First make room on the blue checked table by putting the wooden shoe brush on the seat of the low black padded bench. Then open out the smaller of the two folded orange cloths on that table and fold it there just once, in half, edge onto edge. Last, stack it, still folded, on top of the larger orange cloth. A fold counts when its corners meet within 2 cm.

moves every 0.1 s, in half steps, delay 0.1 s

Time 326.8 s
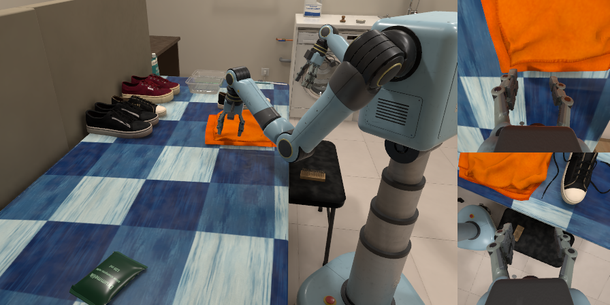C529 R581617628458590491473496596075e645602574 L499643549488598516598515484060e550619481

L443522510483498507500
L451518509485498506500
L470512504491498505500
hold
hold
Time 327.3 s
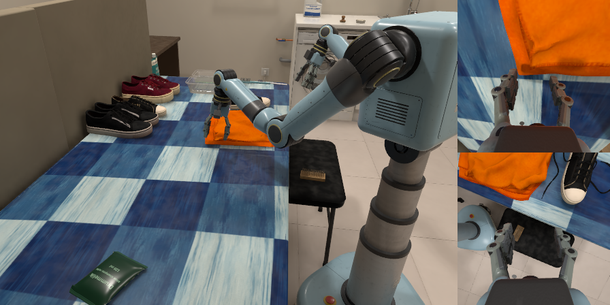C529 R581617628458590491473496596075e645602574 L487648551484599502597516484060e543611488

L502498500
hold
hold
L501476490507500495540
L499452478517498490540
L497434466522496487540
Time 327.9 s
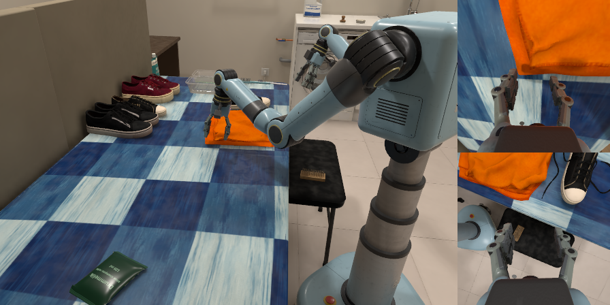C529 R581617628458590491472497596075e645602574 L488646550485599504597516484063e543612487

L500428460524494486530
L503426453522490487500
L504430447520486487500
L504432443518486487500
L506432443518486487500
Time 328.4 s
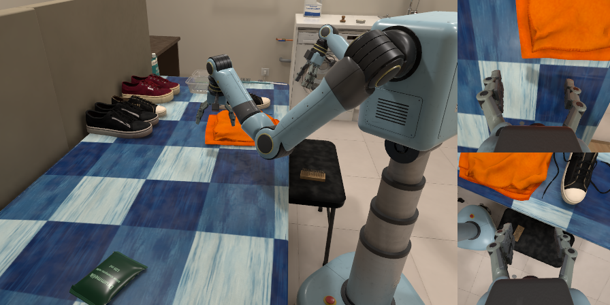C529 R581617628458590491472497596075e645602574 L488628540493597524599508494104e532613471

L506432445516486486500
L506434445512486486500
L505440449510488486500
L506450457508490489500
L504470473505496491500
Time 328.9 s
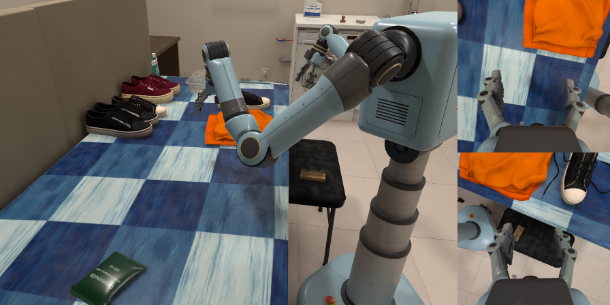C529 R581617628458590491472497596075e645602574 L489611526499593536600498508104e518606449

hold
L502498500
hold
hold
hold
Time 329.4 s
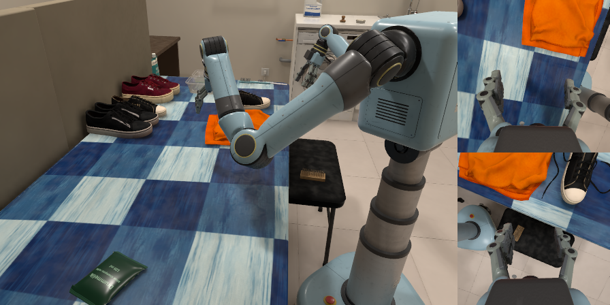C529 R581617628458590491472496596075e645602574 L490607522501592538599494510104e515603443

L500498500
hold
hold
hold
hold
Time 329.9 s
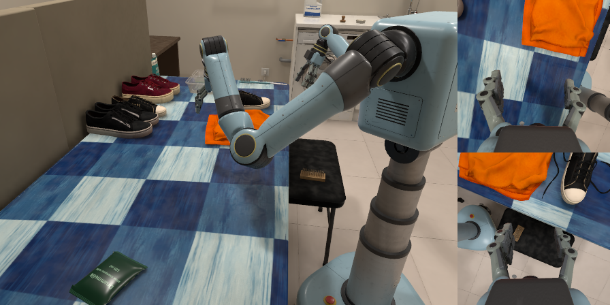C529 R581617628458590491472496596075e645602574 L490607522502592538599494510104e515603443

hold
hold
hold
hold
hold
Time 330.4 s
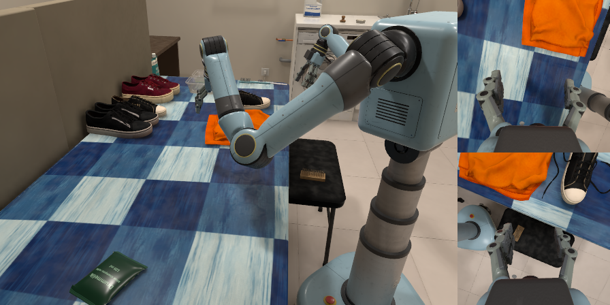C529 R581617628458590491472496596075e645602574 L490607522502592538599494510104e515603443

done
